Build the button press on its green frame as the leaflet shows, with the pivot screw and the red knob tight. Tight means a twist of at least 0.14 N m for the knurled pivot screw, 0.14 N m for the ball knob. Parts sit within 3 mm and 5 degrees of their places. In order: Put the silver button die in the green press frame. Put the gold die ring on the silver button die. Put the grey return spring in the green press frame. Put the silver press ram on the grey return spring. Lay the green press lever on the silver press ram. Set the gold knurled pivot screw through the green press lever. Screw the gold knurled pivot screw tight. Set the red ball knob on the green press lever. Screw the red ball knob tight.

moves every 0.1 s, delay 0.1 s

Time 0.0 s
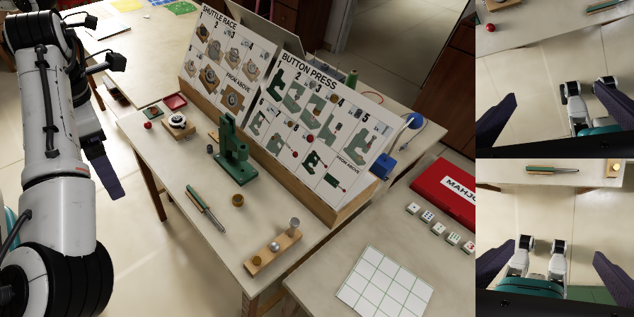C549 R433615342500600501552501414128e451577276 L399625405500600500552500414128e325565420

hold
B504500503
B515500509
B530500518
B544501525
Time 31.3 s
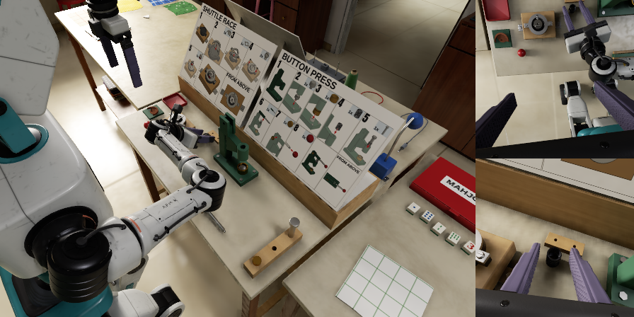C549 R468703456548564560578500438048e478649355 L416625440500600500567500426128e341565441

R500500500500500500496
hold
hold
hold
R500500500500500500496
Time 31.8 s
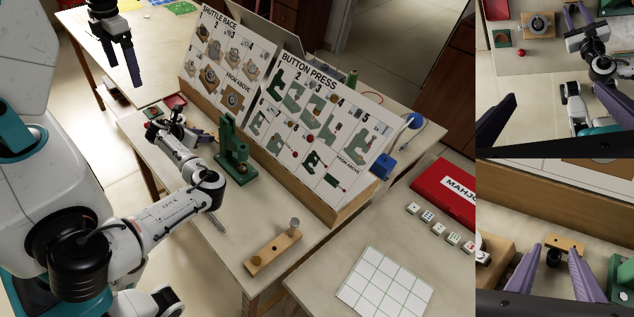C549 R468703456548564560578500438044e478649355 L416625440500600500567500426128e341565441

hold
R500500500500500500496
hold
R500500500500500500496
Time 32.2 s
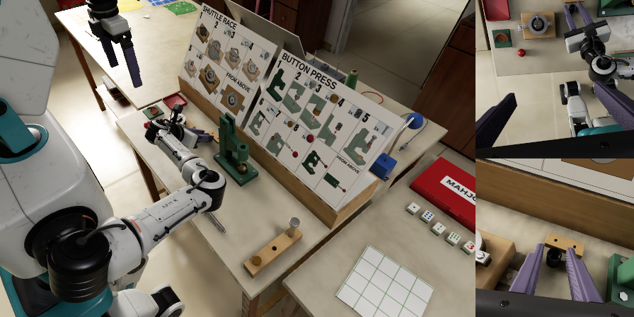C549 R468703456548564560578500438036e478649355 L416625440500600500567500426128e341565441

hold
R500500500500500500496
hold
R500500500500500500496
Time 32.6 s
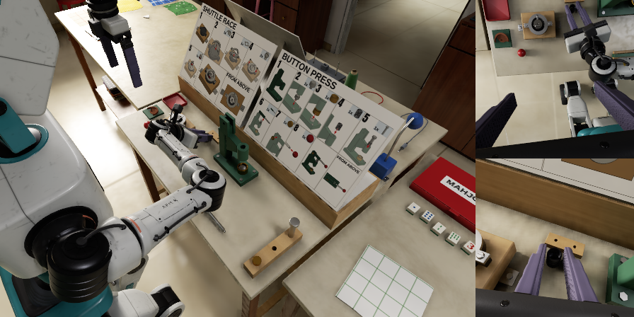C549 R468703456548564560578500438028e478649355 L416625440500600500567500426128e341565441

hold
R500500500500500500496
hold
hold
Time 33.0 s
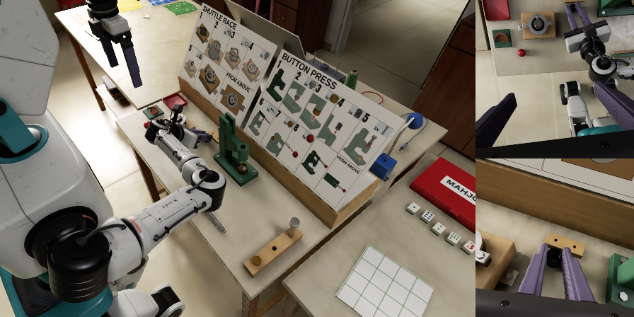C549 R468703456548564560578500438023e478649355 L416625440500600500567500426128e341565441

hold
hold
hold
R500500500500500500506
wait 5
R499494499
R497488498
R495482496e504490502
R494479493
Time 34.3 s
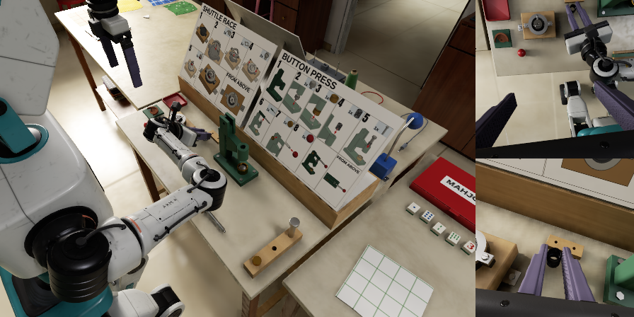C549 R467700456548564560578500438023e478648355 L416625440500600500567500426128e341565441

R493478486
R492478479
R494479474
R498480471e515491489
